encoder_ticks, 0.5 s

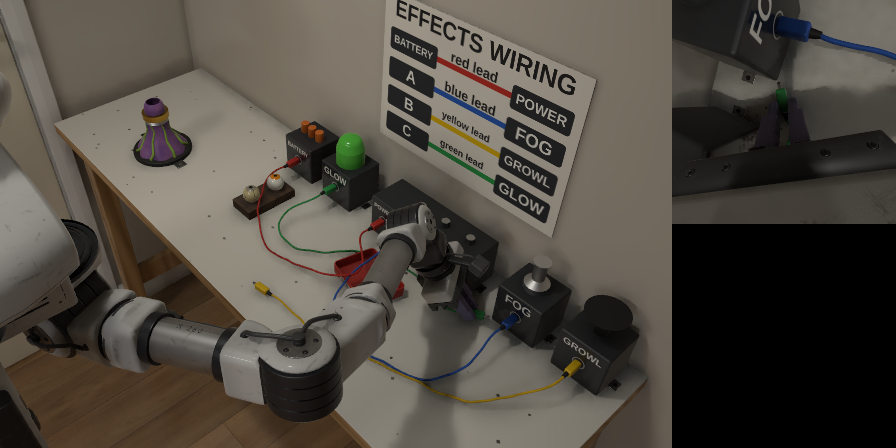R joints 69 98 -99 99 -114 72 97, 813 -258 20, 38 -35 -86, -84 -53 -15, 12. Torso joints 505. Base. Camera 130 -705 923, 48 57 -67, 76 -65 -1
2833,3167,919,3178,747,2866,3153,12,505,0,0,2048

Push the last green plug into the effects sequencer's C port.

2874,3202,958,3230,783,2892,3149,0,505,0,0,2048
